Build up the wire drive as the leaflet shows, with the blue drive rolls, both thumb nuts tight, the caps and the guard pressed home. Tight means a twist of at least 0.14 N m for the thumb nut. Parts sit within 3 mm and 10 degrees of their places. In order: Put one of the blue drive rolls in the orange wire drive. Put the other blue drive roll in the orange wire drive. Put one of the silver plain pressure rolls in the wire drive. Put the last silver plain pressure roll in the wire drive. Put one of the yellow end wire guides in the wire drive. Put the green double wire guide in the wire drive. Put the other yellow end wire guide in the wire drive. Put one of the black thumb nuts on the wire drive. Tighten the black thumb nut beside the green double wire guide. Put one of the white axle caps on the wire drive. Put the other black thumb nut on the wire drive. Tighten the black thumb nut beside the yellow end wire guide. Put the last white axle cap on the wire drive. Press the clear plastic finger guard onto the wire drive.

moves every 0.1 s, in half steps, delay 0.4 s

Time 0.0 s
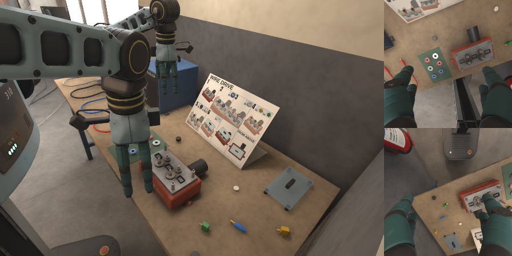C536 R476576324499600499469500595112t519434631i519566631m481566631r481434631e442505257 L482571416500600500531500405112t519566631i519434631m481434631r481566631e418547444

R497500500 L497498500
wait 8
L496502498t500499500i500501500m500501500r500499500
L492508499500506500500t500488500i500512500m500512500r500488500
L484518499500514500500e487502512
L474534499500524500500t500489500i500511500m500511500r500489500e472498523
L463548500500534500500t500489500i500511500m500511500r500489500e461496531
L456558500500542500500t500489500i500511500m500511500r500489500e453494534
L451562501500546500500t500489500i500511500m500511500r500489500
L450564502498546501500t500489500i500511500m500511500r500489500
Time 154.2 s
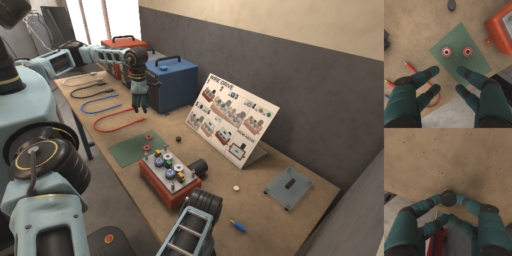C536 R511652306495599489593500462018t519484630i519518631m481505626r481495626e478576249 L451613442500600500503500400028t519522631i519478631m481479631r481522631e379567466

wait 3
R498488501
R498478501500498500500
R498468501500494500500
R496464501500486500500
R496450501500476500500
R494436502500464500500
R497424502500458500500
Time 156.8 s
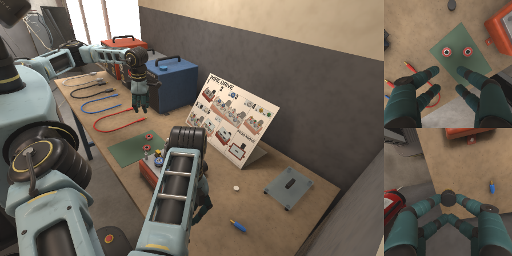C536 R507618322507599490585499553018t519484630i519518631m481505626r481495626e484572253 L451613442500600500503500400028t519522631i519478631m481479631r481522631e379567466

R481494573502452499500
R479494574502452499500
R479494574503452500500e544474567
R478494575503452500500 Le504508499
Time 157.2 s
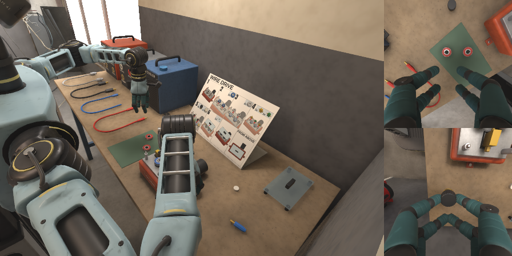C536 R503618335510599493565499576018t519484630i519518631m481505626r481495626e496568263 L451613442500600500503500400028t519522631i519478631m481479631r481522631e379567466

R479494577503452500500i500460474
R476496576503452498500
R475498575503452498500e527476572
R476498572503452498500
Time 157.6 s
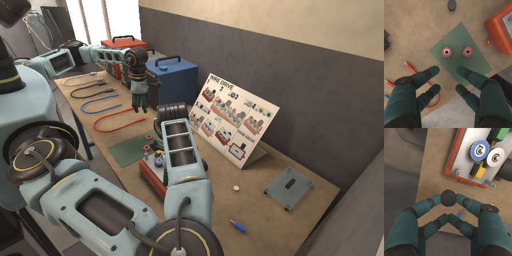C536 R500617348512599496543499590018t519484630i519518631m481505626r481495626e503564274 L451613442500600500503500400028t519522631i519478631m481479631r481522631e379567466

R477498571503454500500
R480502561503460500500
R484512549503466500500
R488520531502478499500
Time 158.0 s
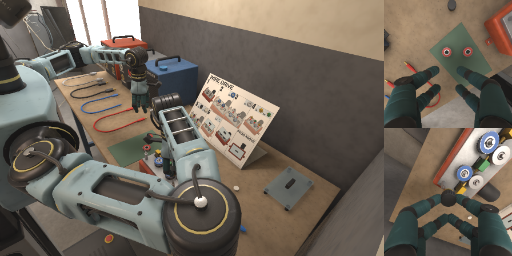C536 R496617360513599500517498599018t519484630i519518631m481505626r481495626e508560286 L451613442500600500503500400028t519522631i519478631m481479631r481522631e379568466

R492524516502488499500
R496524505
R498522501
R500520500
